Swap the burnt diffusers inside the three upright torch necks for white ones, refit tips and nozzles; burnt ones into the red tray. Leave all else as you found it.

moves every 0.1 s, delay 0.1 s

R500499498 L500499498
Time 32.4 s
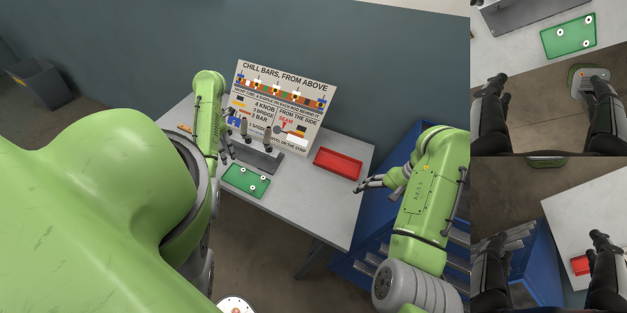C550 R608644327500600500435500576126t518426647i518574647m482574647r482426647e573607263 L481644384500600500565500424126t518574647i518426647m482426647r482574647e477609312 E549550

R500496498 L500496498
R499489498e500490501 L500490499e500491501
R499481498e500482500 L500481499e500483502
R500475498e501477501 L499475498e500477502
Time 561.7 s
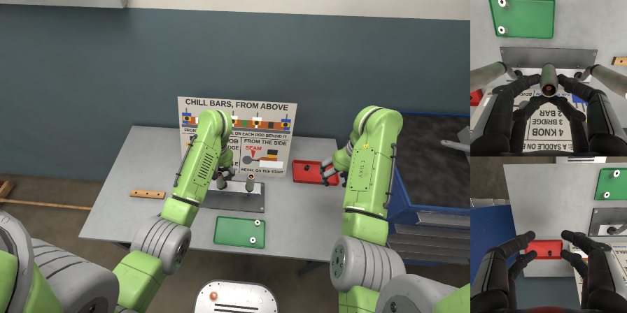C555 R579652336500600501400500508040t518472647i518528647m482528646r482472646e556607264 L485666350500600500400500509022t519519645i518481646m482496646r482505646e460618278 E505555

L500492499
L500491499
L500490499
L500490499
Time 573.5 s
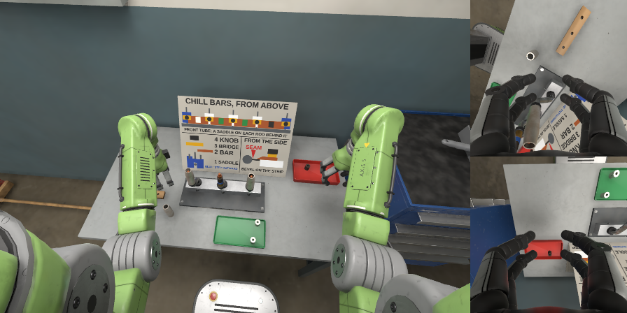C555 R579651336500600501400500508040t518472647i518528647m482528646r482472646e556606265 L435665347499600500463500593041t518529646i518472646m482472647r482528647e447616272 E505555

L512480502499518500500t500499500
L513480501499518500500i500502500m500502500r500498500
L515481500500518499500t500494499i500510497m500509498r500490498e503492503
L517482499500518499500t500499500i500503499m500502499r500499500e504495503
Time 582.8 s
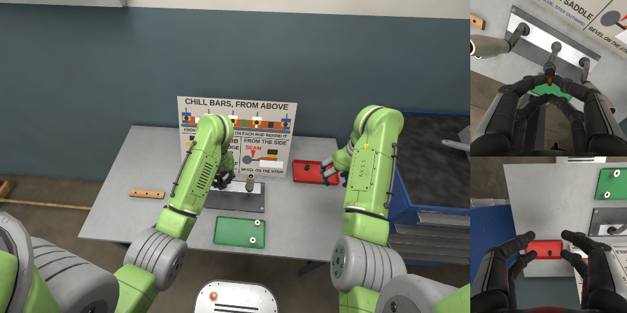C555 R579651336500600501400500508040t518472647i518528647m482528646r482472646e556606264 L486662341499600500593501537007t518513645i518490644m482496645r482505645e458618271 E505555

L501498498500480500500
L501499498500479500500
L501499498500479500500
L501498498500480500500
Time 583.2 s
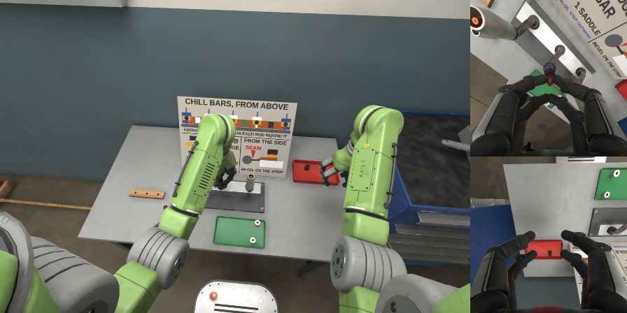C555 R579651336500600501400500508040t518472647i518528647m482528646r482472646e556606264 L487662342499600500578500563007t518513645i518490644m482496645r482505645e459619272 E505555

L502498498500480500500
L501499498500480500500
L501499498500480500500
L501499498500480500500
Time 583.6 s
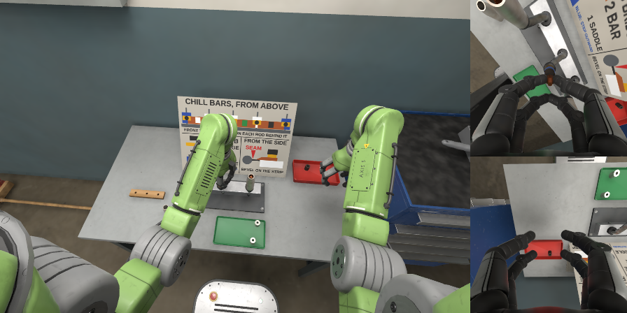C555 R579651335500600501400500508040t518472647i518528647m482528646r482472646e556606264 L488662342499600500557500582007t518513645i518490644m482496645r482505645e460620273 E505555

L501499498500479500500
L502499498500479500500
L502499498500480500500
Re500501502 L501499498500480500500e501498503
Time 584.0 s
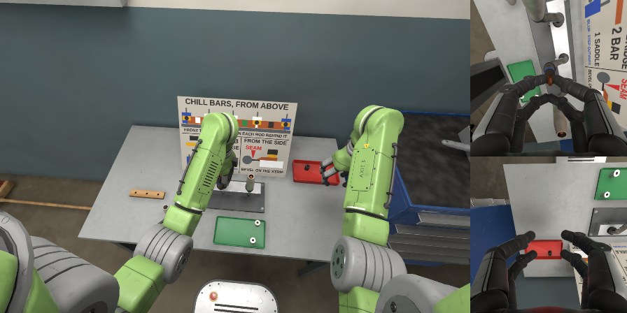C555 R579651335500600501400500508040t518472647i518528647m482528646r482472646e556606264 L489662343499600500530500596007t518513645i518491644m482496645r482505645e460622274 E505555

L501499498500480500500
L501499498500480499500
L501499498500480499500t501468480i499539472
L501499498499479500500
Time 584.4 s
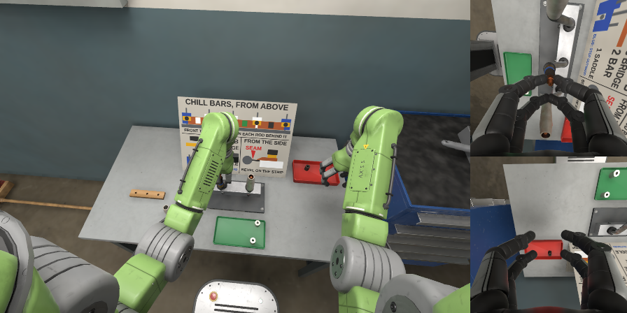C555 R579652335500600501400500508040t518472647i518528647m482528646r482472646e556607264 L489662344500600501501499600007t518513645i518491644m482496645r482505645e461623275 E505555

L501499498499479500500
L500499499500480500500
L500499499500480500500
L500499498499480500500
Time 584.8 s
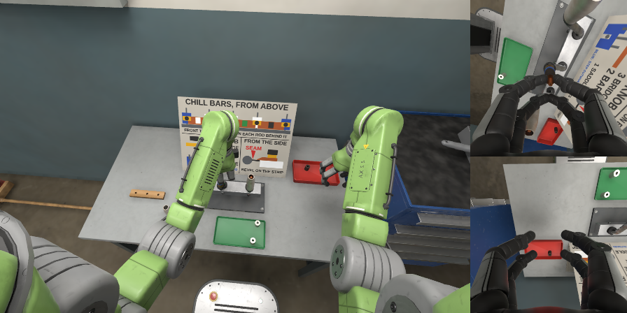C555 R579652335500600501400500508040t518472647i518528647m482528646r482472646e556607264 L489662346499600500471499596007t519513645i518491644m482496645r482505645e461624277 E505555

L500499498499480500500
L500499499500479500500i499538473
L500499498500479499500
L500499498500480499500
